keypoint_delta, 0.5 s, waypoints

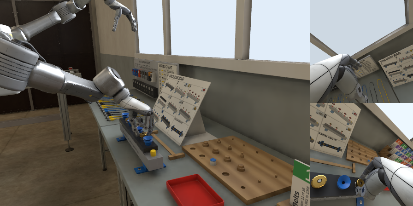R -59 317 815, 0 100 -1, 99 0 -12, 11, tips 16 32 134, 16 70 136, 7 48 71, -11 44 63. L -159 -91 1338, 0 100 0, -84 0 -54, 104, tips 9 10 133, 25 -112 135, 6 -113 135, -11 -113 131. Camera 415, -1 24 97, 100 5 0

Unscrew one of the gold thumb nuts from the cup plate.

R500501500515500484485500518t500510497i503488496m500500497r500502497 L500500500
